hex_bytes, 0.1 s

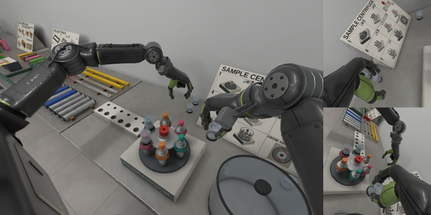R 132 311 291, 1 100 8, -43 -7 90, 22, tips 15 27 124, 25 62 125, 7 66 125, -10 43 56, -22 42 51. L 70 391 571, 0 100 0, -99 0 -14, 48, tips 15 -15 124, 24 -79 125, 6 -79 125, -10 -40 66, -22 -40 59. Base. Camera 550, -2 62 78, 100 3 0

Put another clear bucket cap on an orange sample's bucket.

9128728057DE7FE7F7EC88008008008008008008008008008008008008008008008008008008008008007FC800800800800800800800800800800800800800800800800800800
